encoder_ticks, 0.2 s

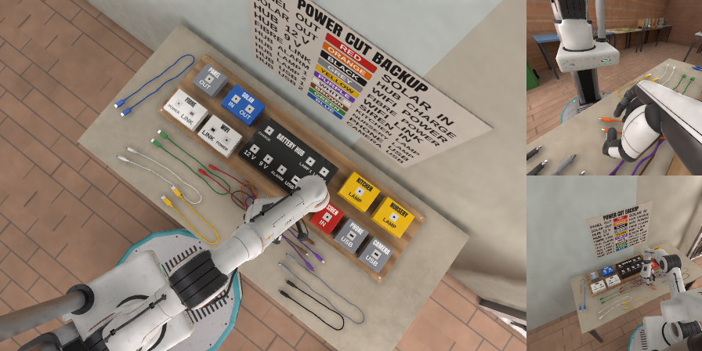R joints -6 52 78 -133 -120 94, 499 26 45, -33 -42 -85, -79 62 0, 15, tips 24 41 155, 25 92 157, 9 62 106, -14 57 94, -31 56 85. Torso joints 487. Base. Camera 529 49 1277, 7 13 -99, 86 -51 0
1980,2634,2939,537,683,3118,15,24,41,155,25,92,157,9,62,106,-14,57,94,-31,56,85,487,0,0,2048

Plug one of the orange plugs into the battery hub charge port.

1980,2634,2939,537,683,3118,12,25,42,155,25,89,157,9,62,106,-14,57,94,-30,56,85,487,0,0,2048
